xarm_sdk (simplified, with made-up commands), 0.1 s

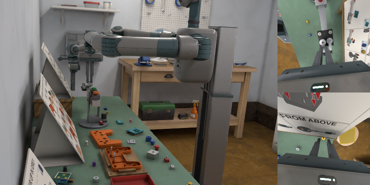R 756 -266 73, 0 0 -100, 21 -98 0, 30. L 633 -75 164, 0 0 -100, 98 21 0, 11. Base. Camera 491 1651 503, -9 -97 -22, -100 8 6
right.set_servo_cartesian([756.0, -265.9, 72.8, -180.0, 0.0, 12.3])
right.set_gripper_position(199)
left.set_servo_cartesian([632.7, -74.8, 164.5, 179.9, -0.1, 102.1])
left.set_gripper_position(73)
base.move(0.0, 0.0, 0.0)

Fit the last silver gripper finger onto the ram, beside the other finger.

right.set_servo_cartesian([755.9, -266.0, 72.7, -180.0, 0.0, 12.3])
left.set_servo_cartesian([632.6, -75.1, 158.8, 179.9, -0.1, 102.1])
left.set_gripper_position(0)
base.move(0.0, 0.1, 0.0)
